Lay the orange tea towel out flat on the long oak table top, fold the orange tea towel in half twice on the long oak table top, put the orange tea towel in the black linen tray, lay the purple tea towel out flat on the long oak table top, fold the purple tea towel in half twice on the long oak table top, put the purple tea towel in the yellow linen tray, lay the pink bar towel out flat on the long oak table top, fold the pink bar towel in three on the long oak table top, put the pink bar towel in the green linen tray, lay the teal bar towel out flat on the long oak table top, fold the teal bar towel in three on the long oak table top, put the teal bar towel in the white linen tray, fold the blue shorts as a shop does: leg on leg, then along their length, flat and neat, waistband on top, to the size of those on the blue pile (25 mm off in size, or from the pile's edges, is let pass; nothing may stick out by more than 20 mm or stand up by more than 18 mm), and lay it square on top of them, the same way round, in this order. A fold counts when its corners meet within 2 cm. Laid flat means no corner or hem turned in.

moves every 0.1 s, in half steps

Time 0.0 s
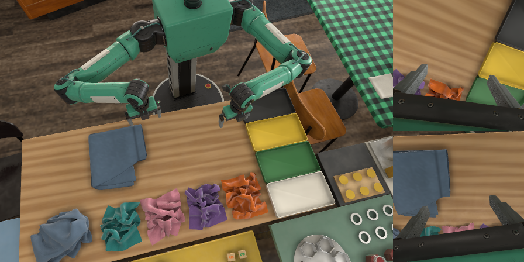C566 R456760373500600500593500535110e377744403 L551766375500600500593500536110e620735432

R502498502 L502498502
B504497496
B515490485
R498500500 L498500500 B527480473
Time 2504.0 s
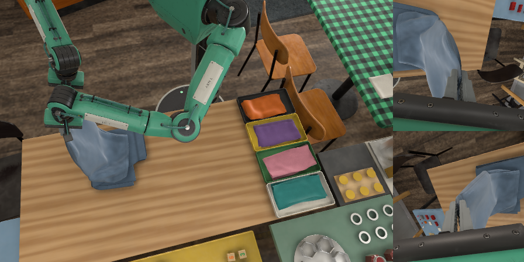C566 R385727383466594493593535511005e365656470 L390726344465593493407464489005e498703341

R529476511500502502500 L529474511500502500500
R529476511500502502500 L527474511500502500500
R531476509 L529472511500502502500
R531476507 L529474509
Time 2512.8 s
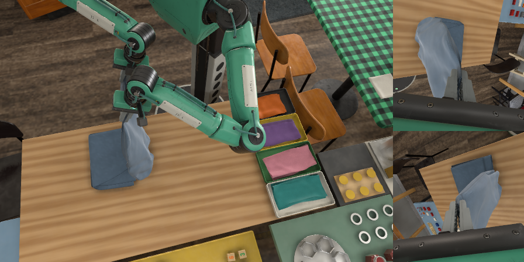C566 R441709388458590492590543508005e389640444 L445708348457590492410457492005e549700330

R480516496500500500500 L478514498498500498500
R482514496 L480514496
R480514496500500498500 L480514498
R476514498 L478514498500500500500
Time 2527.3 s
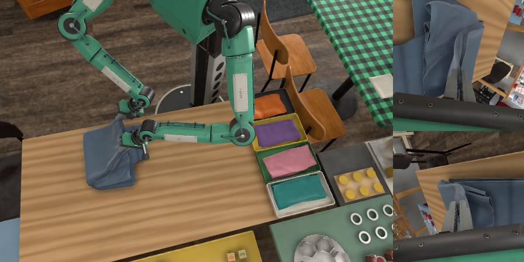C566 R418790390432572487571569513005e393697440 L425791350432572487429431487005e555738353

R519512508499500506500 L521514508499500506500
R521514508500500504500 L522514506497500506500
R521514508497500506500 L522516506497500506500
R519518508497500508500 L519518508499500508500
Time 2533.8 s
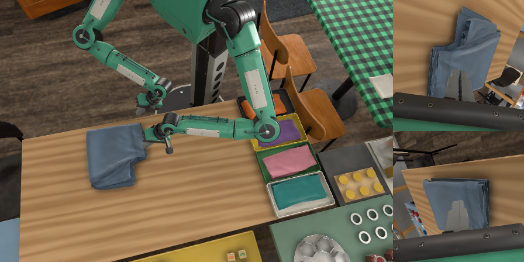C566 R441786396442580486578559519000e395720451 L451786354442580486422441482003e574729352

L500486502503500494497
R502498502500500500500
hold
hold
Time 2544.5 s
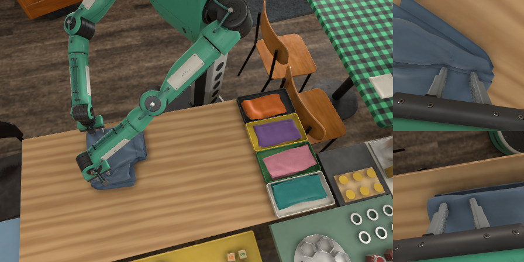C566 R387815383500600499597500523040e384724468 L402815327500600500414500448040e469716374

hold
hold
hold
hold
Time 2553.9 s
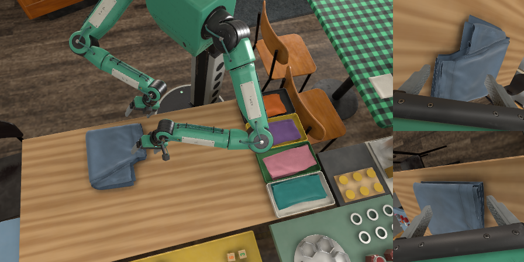C566 R439794396449585488583553520099e389731450 L451794349448585488417447481100e571744346

L502508502
hold
hold
R502502504
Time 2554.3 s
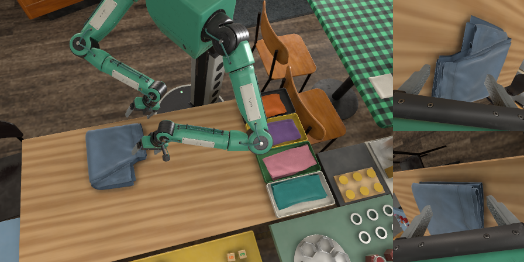C566 R439795396449585488583553520099e389733450 L451795349448585488417447481100e571746346

hold
R494500501498504498491 L496500502500498498491
R478502494497516494500e488486503 L486502497503496494500
R461504486495528491491e483478504 L477504494503494490491
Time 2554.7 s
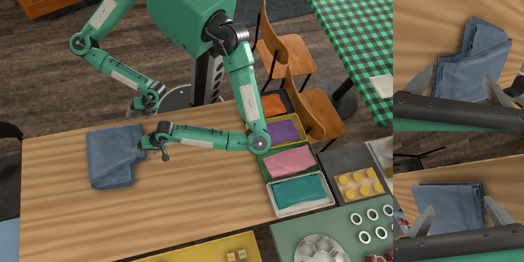C566 R438795395450586489585551515090e388732451 L450795348450586488417449479091e569746346

R454504479493534489500e483488512 L473504491503494488500
R454504479491536487491e484502521 L473504489505492488491
R456504482491534487500 L475504491505492488500
R454502481493534489491 L475502493503494488491
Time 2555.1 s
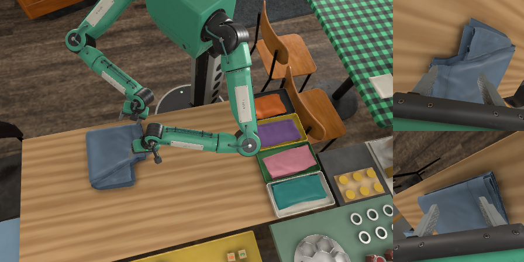C566 R428796390456590497589544490073e385732454 L444797346458590489414457473073e559749345

R456504480493534489500 L475502491503494488500
R458504480491534489491 L475504491505492488491
R458504480491532489500 L475502493505492488500
R458502480493532487491 L473500493503494488491
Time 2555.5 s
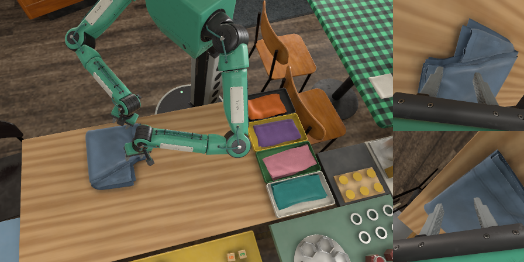C566 R418798385463593502587535465055e383734458 L438798343467594490412466467055e549750344

R458504480493534487500 L473502491503494488500
R458504478491534489496 L475502491505492488491
R458504478491534489500 L475502491505492488500
R458502480493534489500e498502504 L475502489503494488493
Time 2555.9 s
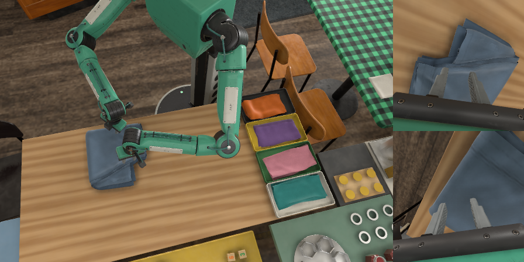C566 R409799380473596505578525442042e383736460 L432798341476597492411475461037e538751344

R458504480493532489500e498500500 L475504491503494488500
R458502476491532489500 L473502491505492488500
R458502476491534489500 L473502491505492488500
R458504476491534489500 L475502489503494488500
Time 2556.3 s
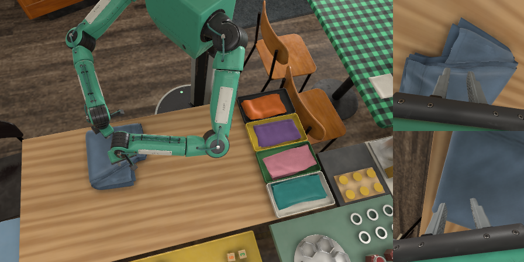C566 R400800375483598506562516423042e382737461 L426800338485599495412484456030e528750345

R458504478493534489500 L475502491503494488500
R458502478493534489500 L475502491503492490500
R458502478491534489500 L475502491505492490500
R458502478491534489500 L475502491505494488500
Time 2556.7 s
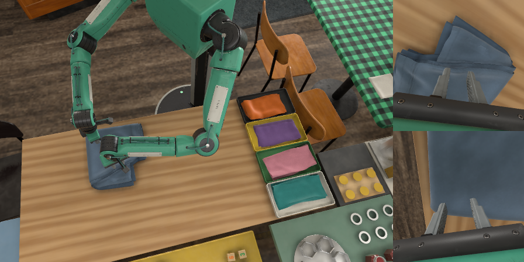C566 R390801369493600504542507409042e384738460 L421801336493600498413493451030e518749346

R458504478491534489500 L473500491503494488500
R464504480493528489500 L477500494503494490500
R479502490497516494500 L488500497
L498498500500498498500
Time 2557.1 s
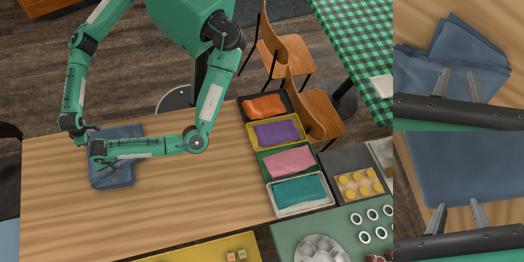C566 R383802365501600501523500403042e385738458 L416801334500600500415500448030e509747347

hold
hold
hold
hold
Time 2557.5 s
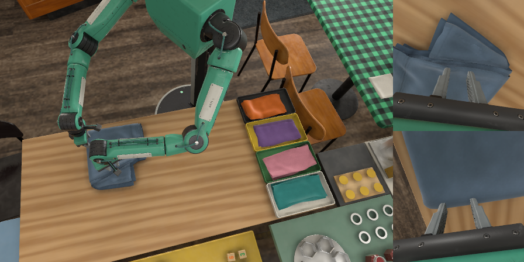C566 R383802365500600500523500403042e385738458 L416801334500600500415500447030e508747347

R498498502 L500500502
hold
L500498502
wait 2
R502508502 L502510502
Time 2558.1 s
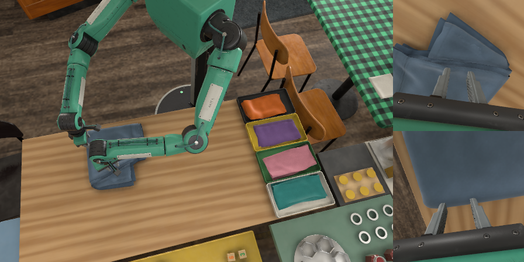C566 R383802365500600500523500403042e385738458 L416801334500600500415500447030e508747348

R502518502 L502522502
R502526502 L504528502
R500526504 L504526500
R500526504 L502526502
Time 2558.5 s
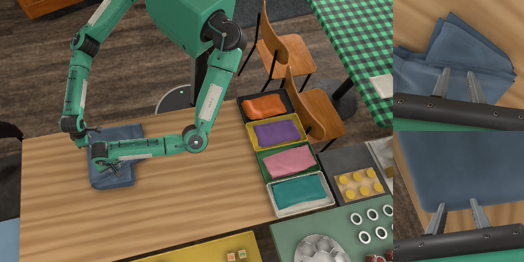C566 R383807365500600500523500403042e387740458 L416807334501600500415501447030e508749349

R500524502 L500526502
R502524502 L502526502
R502526502 L504526502
R502526502 L502526502
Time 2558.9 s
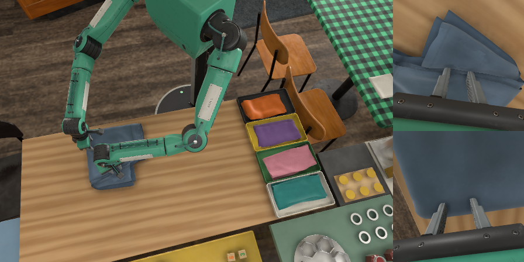C566 R383813365500600500523500403042e389742457 L416813334500600500415500447030e508750350

R502524504 L502524502
R499520506 L502516502
hold
hold
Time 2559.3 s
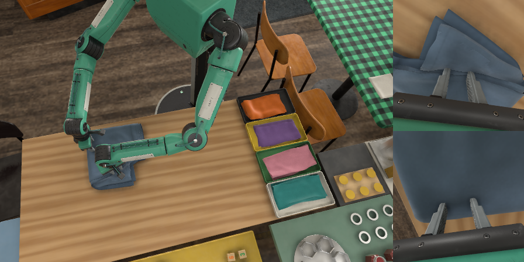C566 R383814365500600500523500403042e390742456 L417815334500600500415500447030e507751351

R496514504 L502512502
hold
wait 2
R496486504 L502484502
R496456502 L504458502
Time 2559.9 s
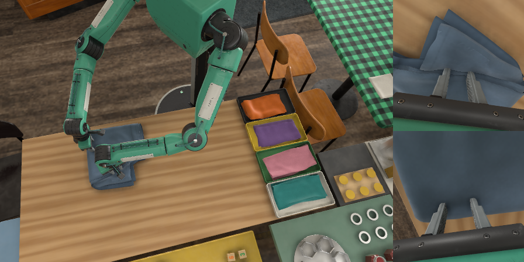C566 R383813365500600500523500403042e390742457 L417814334500600500415500447030e508751351

R498436502 L500438502
R505426507500498502500 L500434504500498500500
R518438518502486504500 L493454505500488500500
R529456527503472506500 L483482506500478500500
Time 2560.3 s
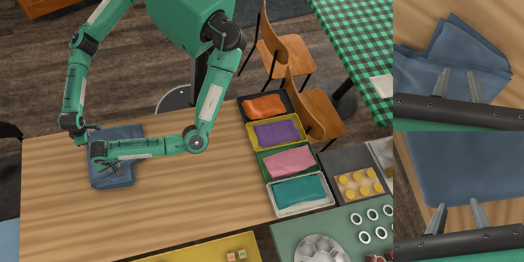C566 R384800366498600500527501404042e385739459 L416803334500600500417500444030e508748348

R533466529505466507500 L477498508500474500500
R531468527505466507500e483484508 L477502508498472500500
R534468525505466507500 L479500508500472500500
R533468527505466507500 L481498506500472500500
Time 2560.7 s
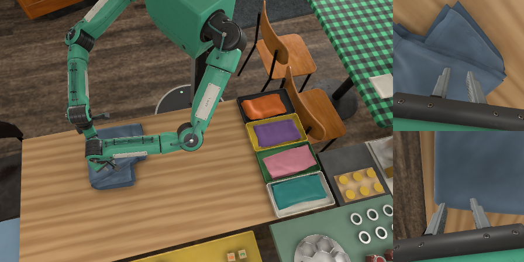C566 R391794371493600503550506414042e381736462 L411803335500600500430500428030e503748351

R533470527505466507500 L479496508500472500500
R533470529505464507500 L479498508498472500500
R533468529505464507500 L477498508498474500500
R531468529505466507500 L480498504500472500500
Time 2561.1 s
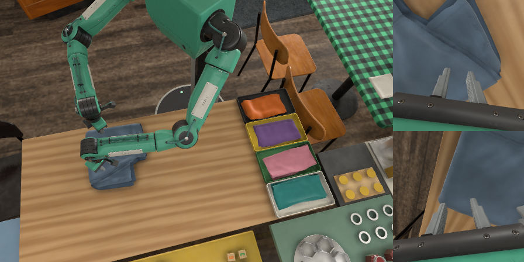C566 R398787377486599503571512430042e378734464 L406803336501600500446500416030e498748354

R533468527505466507500 L479496506500472502500
R533466527505466507500 L479496506500472500500
R534464525505466507500 L477496508500472500500
R533464527505466507500e490474497 L479498508498472500500
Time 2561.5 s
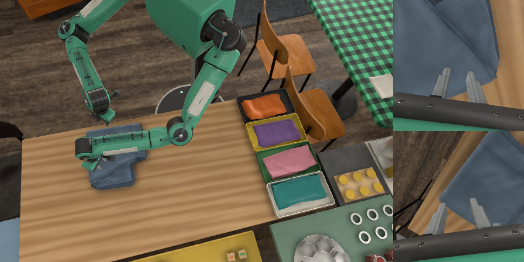C566 R405780383480598503585518451042e376730465 L401803337501600500465501406030e492748357

R535466528503466506500 L479500508498474500500
R536466526503466508500 L479498506500474500500
R536468526505466509500e491462489 L479498508500472502500
R536468526505466507500e487444487 L479498506500472502500
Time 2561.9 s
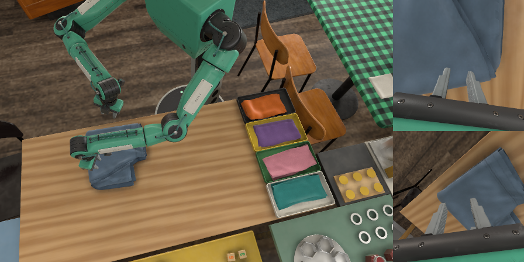C566 R412773388474597500594525475042e373724464 L396803339501600500485500401030e487746360

R536466526505466507500e487436485 L479498506500472500500
R536466526505466507500e492438483 L480496504498472500500
R536466526505466507500e495452485 L481496506498472500500
R536466526505466507500e499464488 L481498506500472500500
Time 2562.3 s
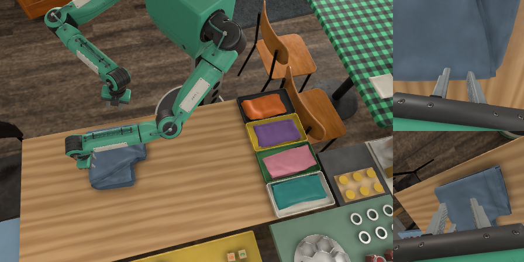C566 R420766393470595496595530500042e371711461 L392803339501600500506500400030e482745363

R536468526505466507500e499456488 L481498508500472500500
R532470523505468507500e501444486 L481496506500474502500
R521480516504480504500e501462492 L489496505500484502500
Re500488498 L498498502
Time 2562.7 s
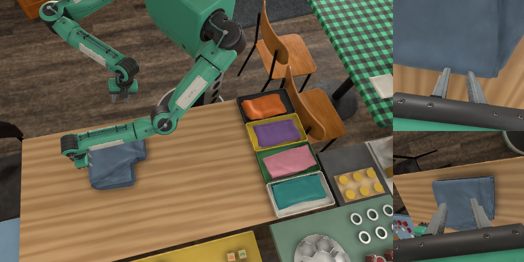C566 R426760398467594492591534522042e371702459 L388802340500600500523500403030e477742366

hold
hold
hold
hold
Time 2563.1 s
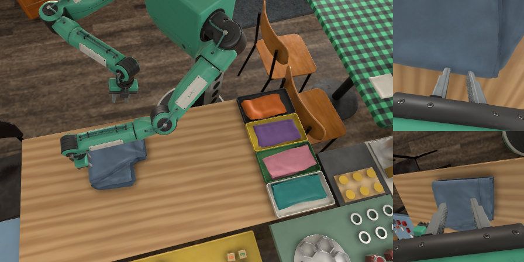C566 R426761398467594492591534522042e371702459 L387803340500600500524500403030e477742367

R504498502 L506496503
R506498501
hold
hold
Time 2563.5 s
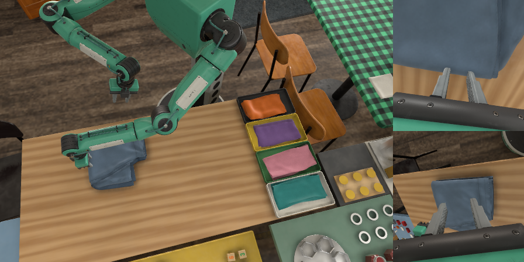C566 R426760398467594492591534522042e372702458 L388803340500600500524500403030e478743366

L502496502
hold
L502504502500500500512
L502518500
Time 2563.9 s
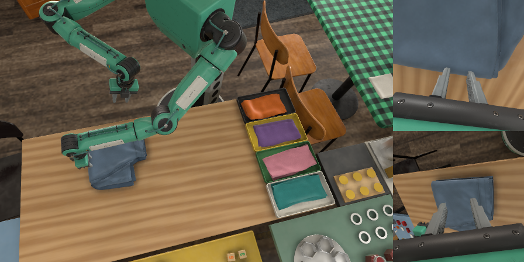C566 R426760398467594492591534522042e372702458 L388803340500600500524500403040e478743366

L502526500
L504530502
L504530502
L504530502
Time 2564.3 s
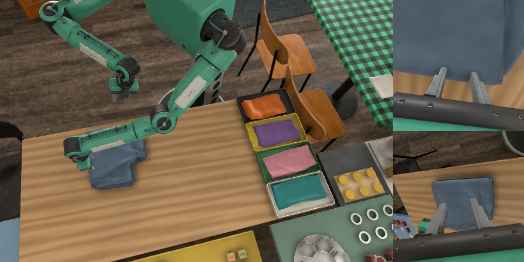C566 R426761397467594492591534522042e372702458 L388810340500600500524500403042e476743368

L504528502
L504528502
L504522502
hold
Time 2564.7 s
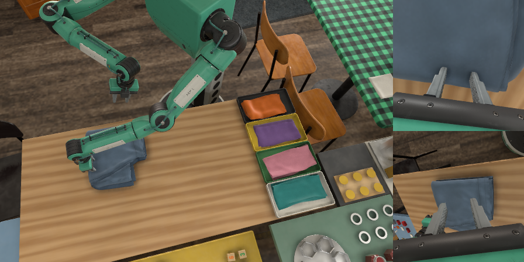C566 R426760398467594492591534522042e372702458 L388815340500600500524500403042e475743370

hold
hold
hold
hold
hold
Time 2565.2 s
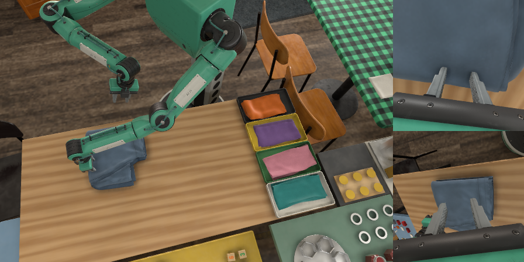C566 R426760398467594492591534522042e372702458 L388815340500600500523500403042e475743370

L506478503
L506446503
L504426502
L504422502498502500500e507482475
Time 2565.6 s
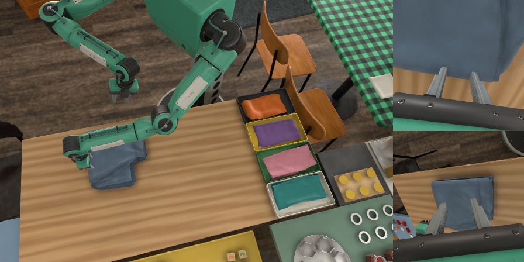C566 R426761397467594492591534522042e372702458 L388804340500600500523500403042e478744367

L510440499498514500500
L521462494498526500500
L523474494498532502500
L523474494498534502500
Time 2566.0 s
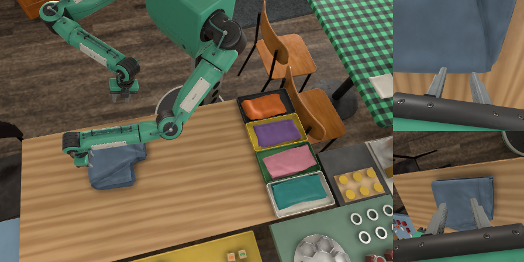C566 R426760397467594492591534522042e372702458 L392796339499600498504498400042e483743361

L525472494498534502500
L527472495496534502500
L527474495496534502500
L527474495498534502500
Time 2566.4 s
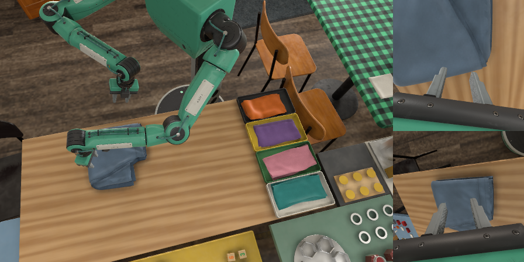C566 R426760397467594492591534522042e372702458 L397790337497600496479495402042e490744356

L527474495498534500500
L527472493498534500500
L527472493498532502500
L527474493496532502500
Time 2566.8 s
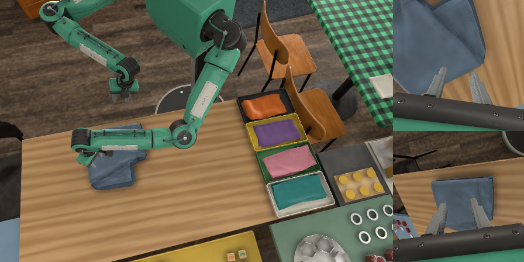C566 R426761397467594492591534522042e372702458 L402785335495600495456493411042e496743351

L525474494496534502500
L523472494498534502500
L523472494498534502500
L525474494498534502500
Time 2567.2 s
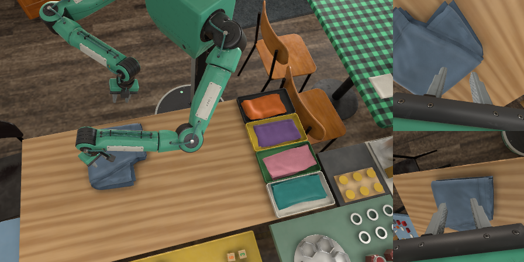C566 R426761397467594492591534522042e372702458 L407779334492600494434490425042e502741347

L527472493496534502500
L525470492496534502500
L525470494496532502500
L525474494498532500500
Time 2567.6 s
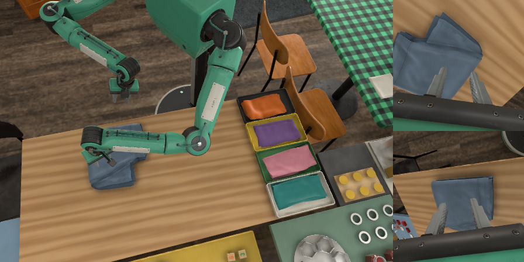C566 R426760397467594492591534522042e372702458 L413774332489599494418487444042e509739342

L523476494498534500500
L521476494498532502500
L514484497498520502500
hold
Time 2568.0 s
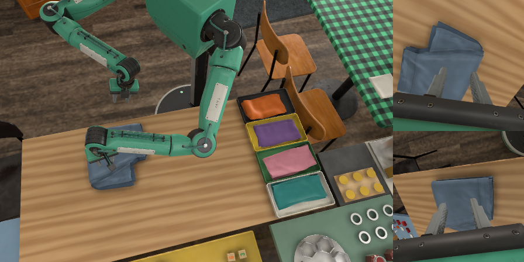C566 R426760397467594492591534522042e372702458 L416770330487599494409486460042e514737339

hold
hold
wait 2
L500498504
L498498504
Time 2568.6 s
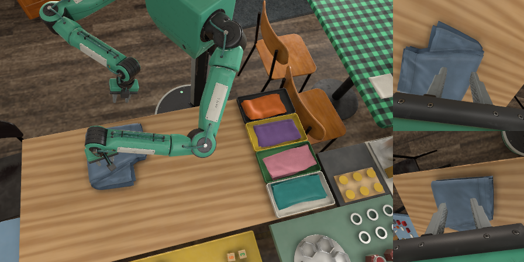C566 R426760397467594492591534522042e372702458 L416770330487599494409486460042e514737340

hold
hold
hold
R511496507498500504540 L527488515497504506540
